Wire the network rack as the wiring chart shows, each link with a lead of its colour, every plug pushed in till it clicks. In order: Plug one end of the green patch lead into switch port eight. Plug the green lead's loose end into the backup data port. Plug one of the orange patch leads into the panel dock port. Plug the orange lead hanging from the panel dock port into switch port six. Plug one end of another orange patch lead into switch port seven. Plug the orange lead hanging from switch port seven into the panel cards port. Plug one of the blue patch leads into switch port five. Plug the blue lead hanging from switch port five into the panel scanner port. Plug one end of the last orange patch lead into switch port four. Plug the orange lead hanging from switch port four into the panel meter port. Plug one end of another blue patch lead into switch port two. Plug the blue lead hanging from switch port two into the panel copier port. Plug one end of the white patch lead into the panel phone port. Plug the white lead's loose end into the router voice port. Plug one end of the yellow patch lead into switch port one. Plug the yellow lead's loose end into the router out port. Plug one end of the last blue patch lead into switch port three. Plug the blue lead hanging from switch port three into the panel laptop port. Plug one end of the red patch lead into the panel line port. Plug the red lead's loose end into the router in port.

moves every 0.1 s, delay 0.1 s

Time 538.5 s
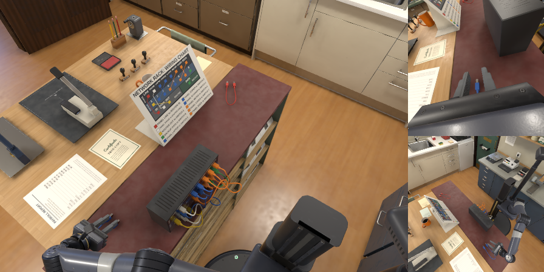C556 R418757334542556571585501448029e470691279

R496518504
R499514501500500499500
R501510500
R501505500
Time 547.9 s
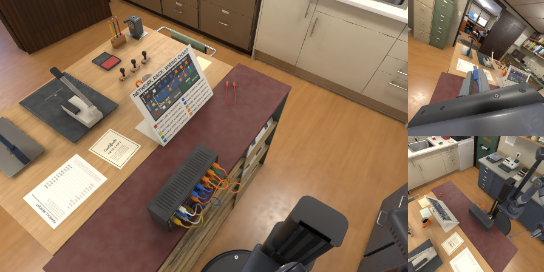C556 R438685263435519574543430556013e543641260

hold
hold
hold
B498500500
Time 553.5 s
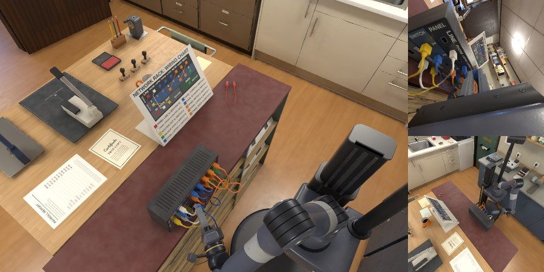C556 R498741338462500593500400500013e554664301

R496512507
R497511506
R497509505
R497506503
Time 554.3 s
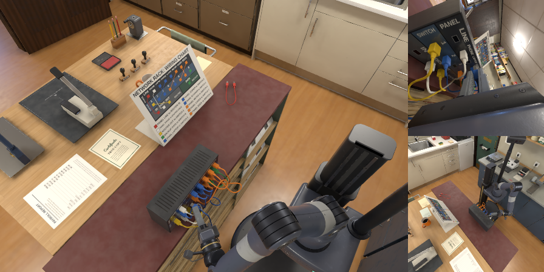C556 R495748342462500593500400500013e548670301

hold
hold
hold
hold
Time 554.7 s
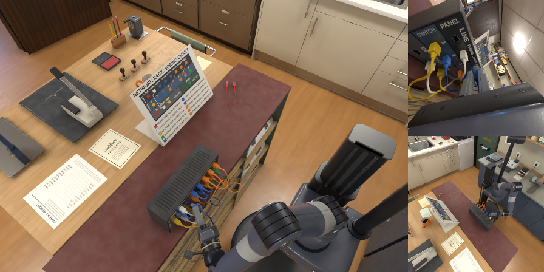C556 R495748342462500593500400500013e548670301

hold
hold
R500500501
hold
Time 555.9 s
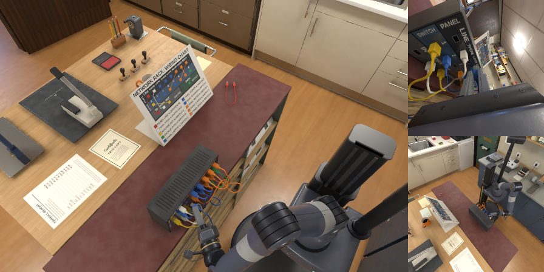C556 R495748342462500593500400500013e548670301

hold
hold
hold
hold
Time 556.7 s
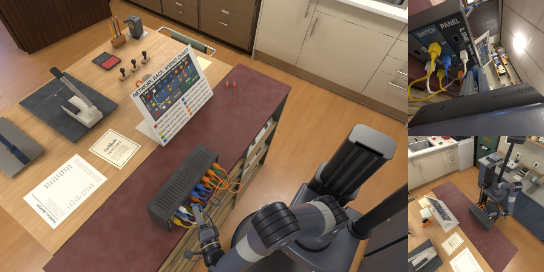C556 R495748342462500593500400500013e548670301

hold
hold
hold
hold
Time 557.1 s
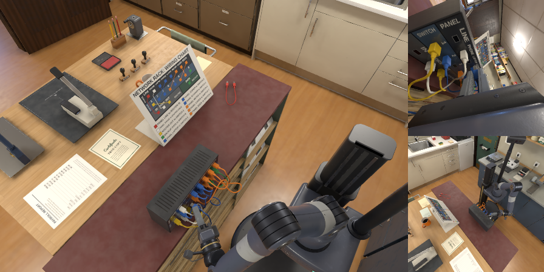C556 R495748342462500593500400500013e548670301

hold
hold
hold
hold
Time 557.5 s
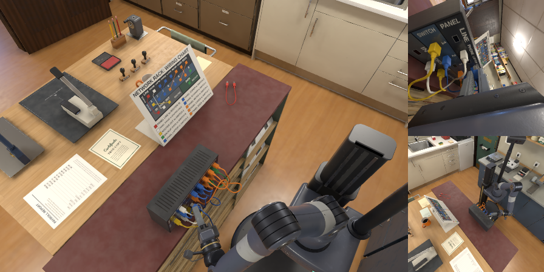C556 R495748342462500593500400500013e548670301

hold
hold
hold
hold
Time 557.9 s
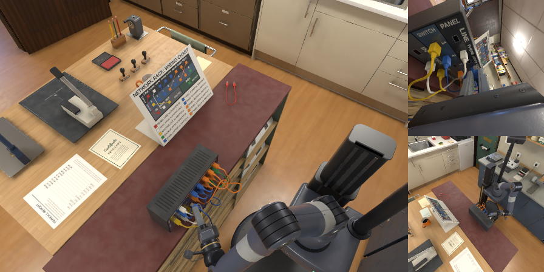C556 R495748342462500593500400500013e548670301

hold
hold
hold
hold
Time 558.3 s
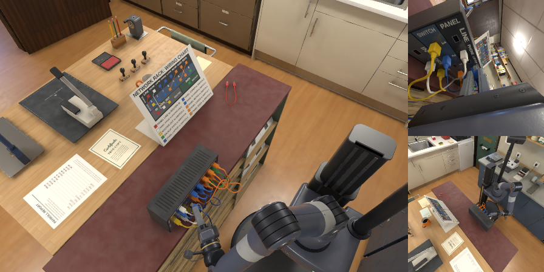C556 R495748342462500593500400500013e548670301

hold
hold
hold
hold
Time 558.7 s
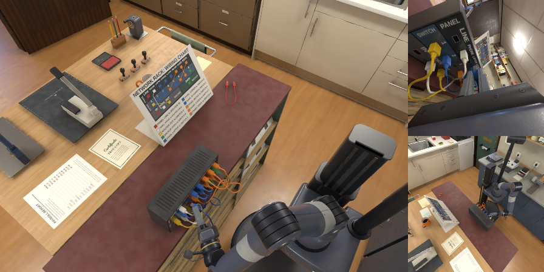C556 R495748342462500593500400500013e548670301

hold
hold
hold
hold
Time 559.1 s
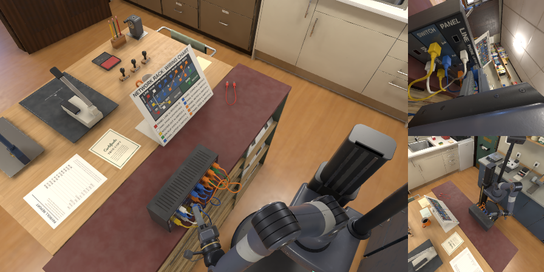C556 R495748342462500593500400500013e548670301

hold
hold
hold
hold
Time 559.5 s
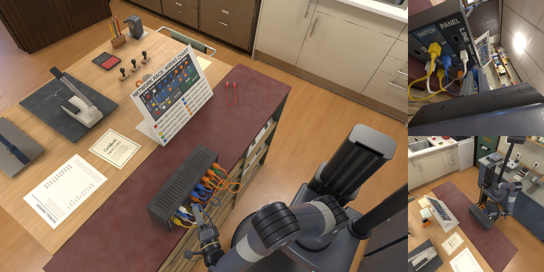C556 R495748342462500593500400500013e548670301

hold
hold
hold
hold
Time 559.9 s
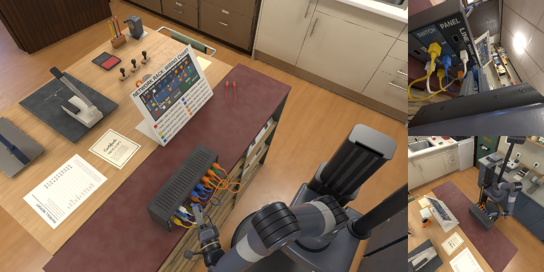C556 R495748342462500593500400500013e548670301

hold
hold
hold
hold
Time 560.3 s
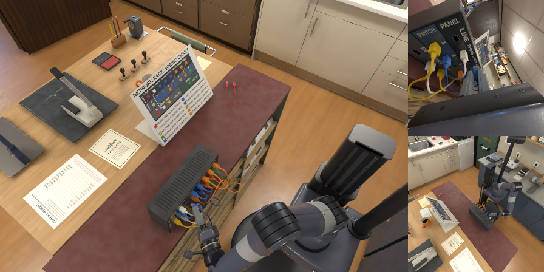C556 R495748342462500593500400500013e548670301

hold
hold
hold
hold
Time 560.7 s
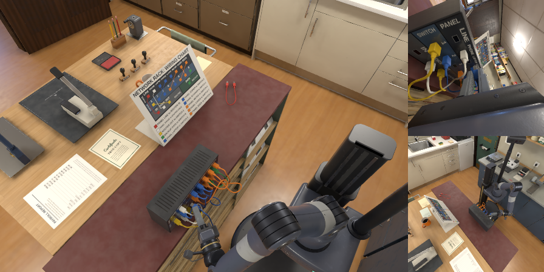C556 R495748342462500593500400500013e548670301

hold
hold
hold
hold
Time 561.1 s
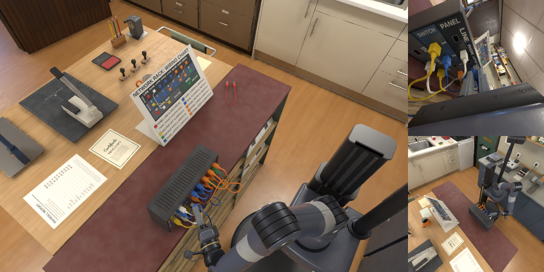C556 R495748342462500593500400500013e548670301

hold
hold
hold
hold
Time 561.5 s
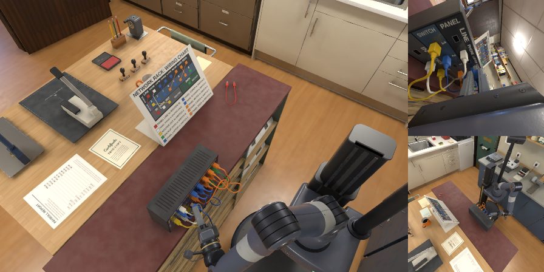C556 R495748342462500593500400500013e548670301

hold
hold
hold
hold
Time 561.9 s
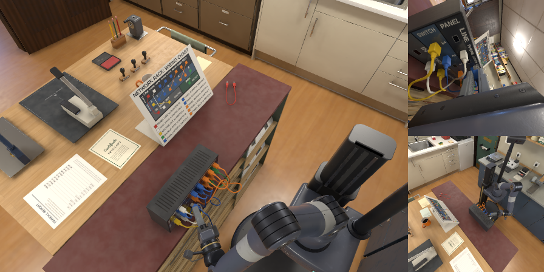C556 R495748342462500593500400500013e548670301

hold
hold
hold
hold
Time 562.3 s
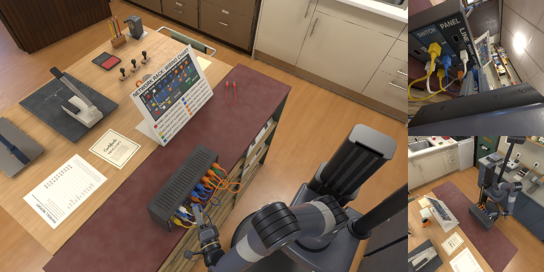C556 R495748342462500593500400500013e548670301

hold
hold
hold
hold
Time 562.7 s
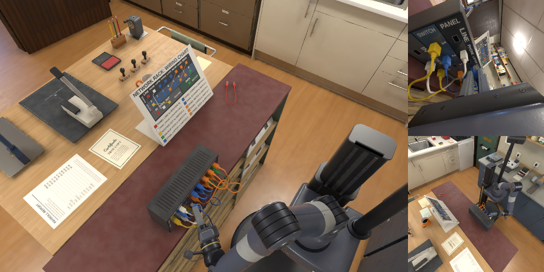C556 R495748342462500593500400500013e548670301

hold
hold
hold
hold
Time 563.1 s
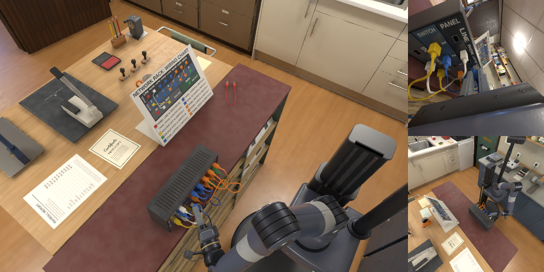C556 R495748342462500593500400500013e548670301

hold
hold
hold
hold
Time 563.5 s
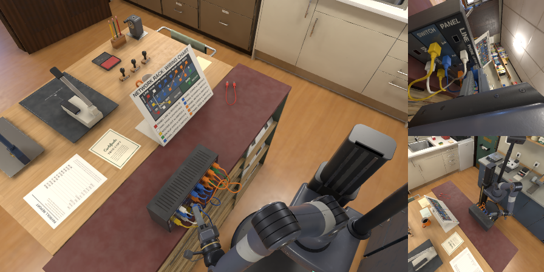C556 R495748342462500593500400500013e548670301

hold
hold
hold
hold
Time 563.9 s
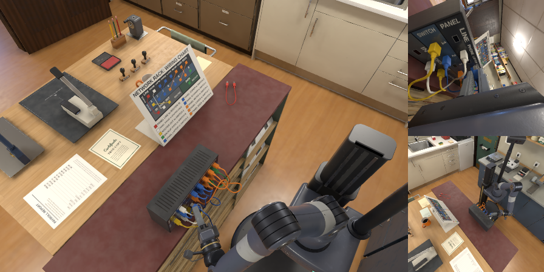C556 R495748342462500593500400500013e548670301

hold
hold
hold
hold
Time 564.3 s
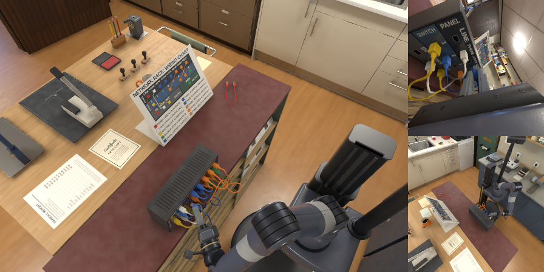C556 R495748342462500593500400500013e548670301

hold
hold
hold
hold
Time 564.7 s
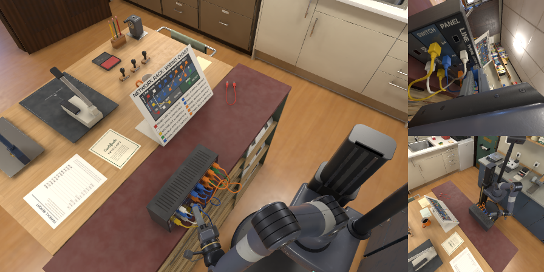C556 R495748342462500593500400500013e548670301

hold
R500500502500501500500
R499500504
R498501505500502500500
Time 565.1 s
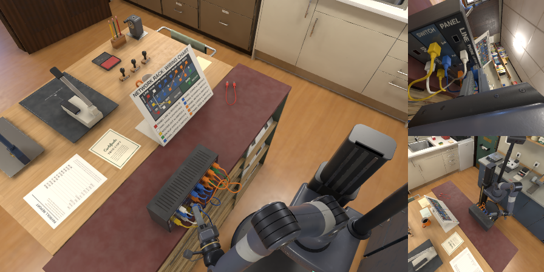C556 R495748342463500593500400500013e547670302

R497502505
R497502505500501500500
R497502505500501500500
R498503505500502500500
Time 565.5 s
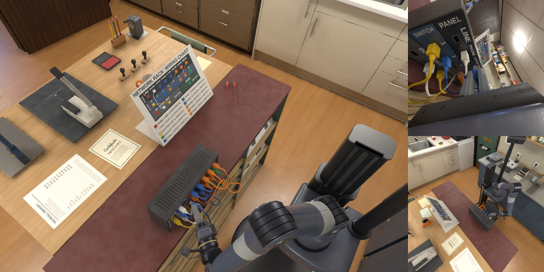C556 R494749344465500594500400500013e546671303

R499504505
R500505504
R500505503
R500505502500501500500
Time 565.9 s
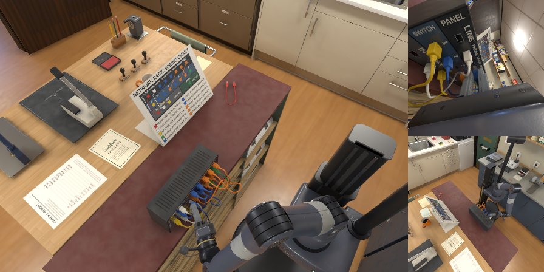C556 R493751346466500594500400500013e544673303

R500505501
R500505500
R500505500
R500505500
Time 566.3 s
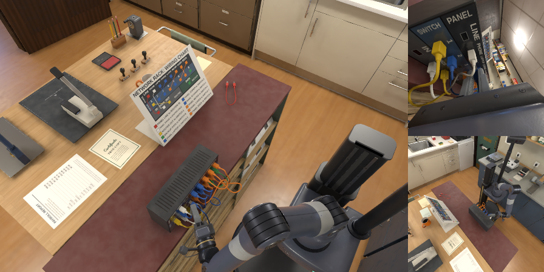C556 R493753346467500594500400500013e542675303

R501505500
R501505500
R501505500
R500505501
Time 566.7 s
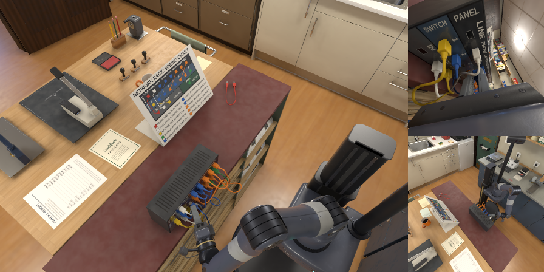C556 R493755346467500594500400500013e541676302

R501505501
R501505501
R501505500
R501505500
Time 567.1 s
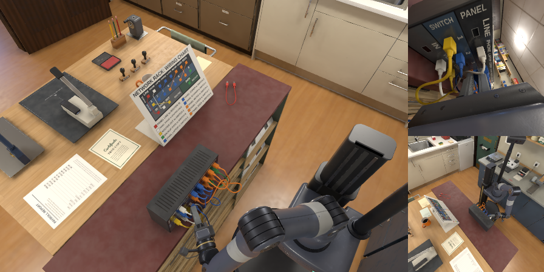C556 R493758346467500594500400500013e540678302

R500505500
R500506500
R500506500
R501505500
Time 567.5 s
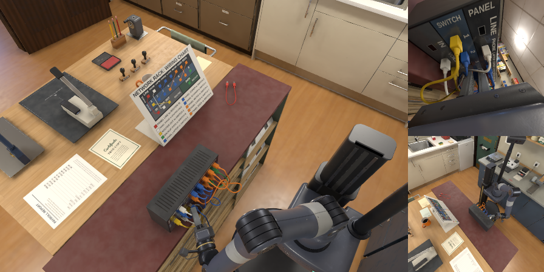C556 R493760346467500594500400500013e539680301

R501505500
R500504500
R500502500
hold
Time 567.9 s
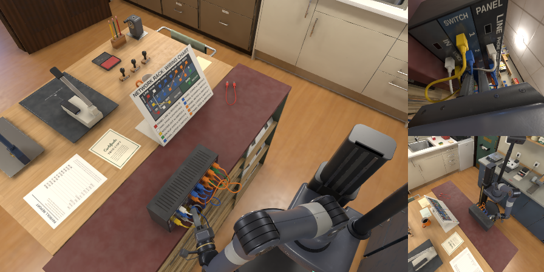C556 R493762345467500594500400500013e537682301

hold
hold
hold
R501499500
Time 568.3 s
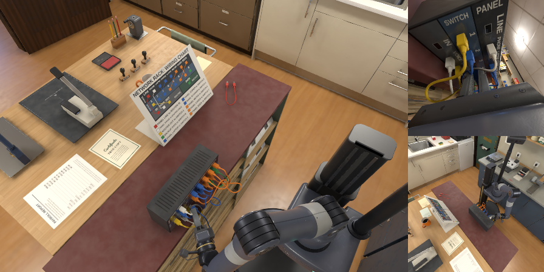C556 R493762345467500594500400500013e537682300

hold
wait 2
R500500501
R499500502
R497500502500501501500
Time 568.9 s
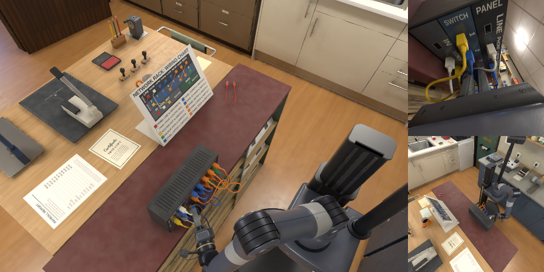C556 R493762345467500594500400500013e537682300

R497500502
R497500503
R497500503
R497500502
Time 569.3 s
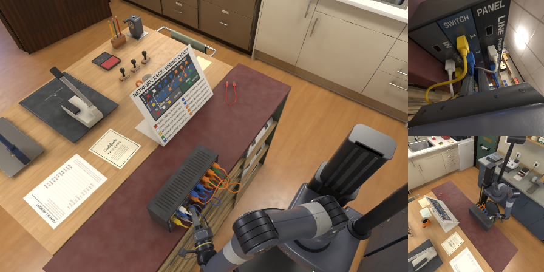C556 R492763346468500595501400500013e537683301

R497499502
hold
R498499502
R498499502
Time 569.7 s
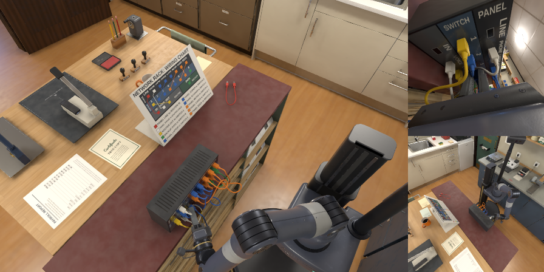C556 R491763347468500595501400500013e536683302

R498499503
R498500503
R497499503
hold
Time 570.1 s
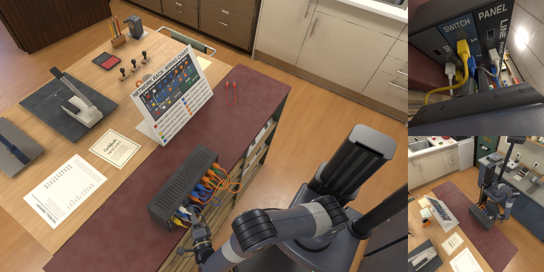C556 R490763347468500595501400500013e536683302

R497499503
R497499504
R497499504
R497499504
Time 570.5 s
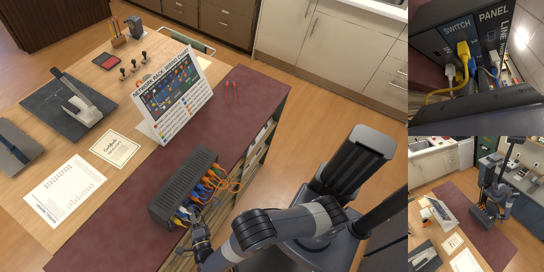C556 R489763348468500595501400500013e536683303

R498499504
R497499505
R497499505
R497499506
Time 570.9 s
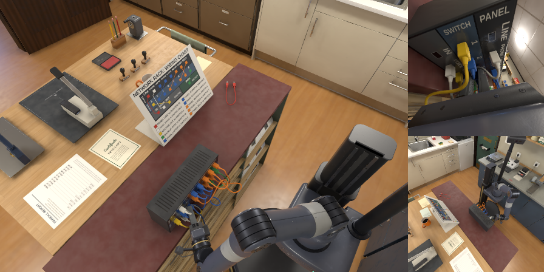C556 R489763348468500595501400500013e536684303

R496499506
R496499506
R495499506
hold
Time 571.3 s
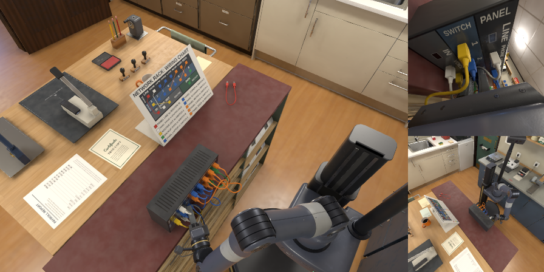C556 R488763348468500595501400500013e535684303

R495499506
R495499507
hold
hold
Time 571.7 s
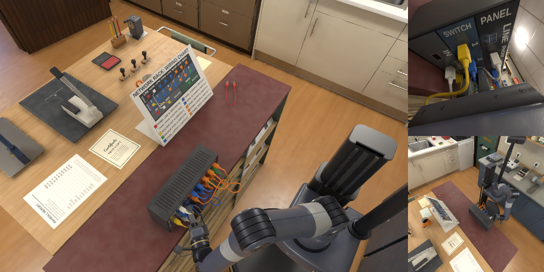C556 R488763348469500595500400500013e535684303

R497498505
R498498504
R500498503
R501498503
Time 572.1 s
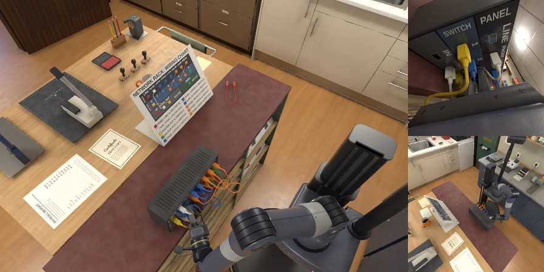C556 R488763348468500595500400501013e535683303

hold
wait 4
R501499502
R502499501
hold
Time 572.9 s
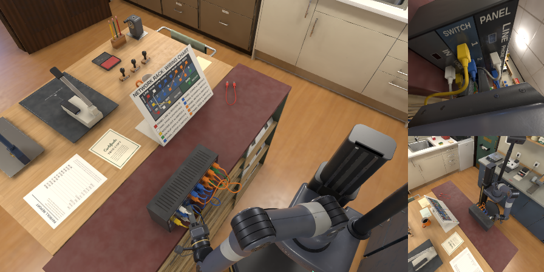C556 R488763348467500595501400501013e536683303

R502499501501501500500
hold
hold
R502499502500501500515
R502499502500501500505
